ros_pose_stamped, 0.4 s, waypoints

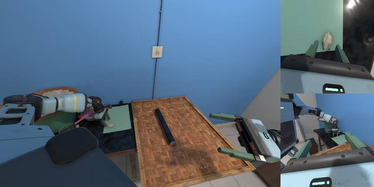R 465 -47 372, -32 95 -7, 93 32 20, 110. L 403 559 52, 12 -21 -97, -87 -49 0, 56. Camera 154 52 653, 67 49 -55, 59 -81 0
right_pose: {position: {x: 0.4649, y: -0.0474, z: 0.3720}, orientation: {x: -0.366, y: -0.633, z: -0.452, w: 0.511}}
right_gripper: {position: 0.1100}
left_pose: {position: {x: 0.4032, y: 0.5593, z: 0.0518}, orientation: {x: 0.856, y: -0.502, z: 0.108, w: 0.061}}
left_gripper: {position: 0.0565}

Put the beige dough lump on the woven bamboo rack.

right_pose: {position: {x: 0.4648, y: -0.0475, z: 0.3722}, orientation: {x: -0.366, y: -0.633, z: -0.452, w: 0.511}}
left_pose: {position: {x: 0.4086, y: 0.5518, z: 0.0130}, orientation: {x: 0.856, y: -0.502, z: 0.109, w: 0.060}}
